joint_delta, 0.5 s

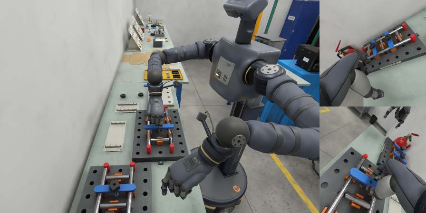R joints 81 13 -83 88 82 -58 -3, 505 119 963, 0 0 -100, 23 97 0, 9, tips 15 30 124, 16 64 125, 7 45 62, -10 42 56, -22 42 51. L joints 69 79 -58 96 77 -66 17, 552 467 1032, 0 0 -100, -100 0 0, 54, tips 15 0 124, 15 -94 126, 6 -43 74, -10 -40 66, -22 -39 59. Torso joints 686. Base. Camera 698 717 1504, -25 -78 -57, -95 30 1

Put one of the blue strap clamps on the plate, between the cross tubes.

R492499496499493506499491t501513497i502489497m500500500r500500500l501500500 L500500500500500500500499t500500500i500500500m500500499r500500500l500500499 B500500500
